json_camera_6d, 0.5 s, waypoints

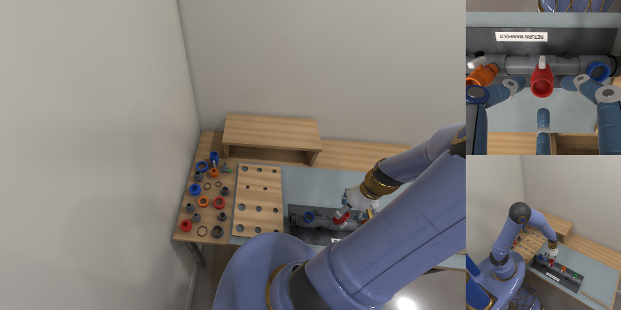R 399 197 706, 1 61 79, -82 -45 36, 51, tips 0 -33 147, 29 17 146, -29 17 147. Base. Camera 843, 0 -62 -79
{"arm": {"position": [0.399, 0.197, 0.706], "rotation": [-0.578, 0.646, -0.498, -0.816, -0.453, 0.360], "gripper": 0.051, "thumb": [0.000, -0.033, 0.147], "index": [0.029, 0.017, 0.146], "middle": [-0.029, 0.017, 0.147]}, "base": [0.000, 0.000, 0.000]}

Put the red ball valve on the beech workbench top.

{"arm": {"position": [0.400, 0.212, 0.728], "rotation": [-0.577, 0.647, -0.499, -0.817, -0.450, 0.361], "gripper": 0.051, "thumb": [0.000, -0.033, 0.147], "index": [0.030, 0.017, 0.146], "middle": [-0.029, 0.017, 0.147]}, "base": [0.000, 0.000, 0.000]}
